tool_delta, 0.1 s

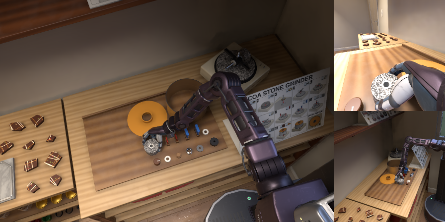R -149 1115 419, -29 77 -57, -89 0 46, 62, tips 12 1 105, 20 75 106, 6 75 105, -8 34 51, -17 33 46. Base. Camera 1156, -6 88 47, 100 7 0

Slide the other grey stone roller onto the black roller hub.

R515500483500500500485t501526499i499487500m500486498r500500499l500500498 B500500500
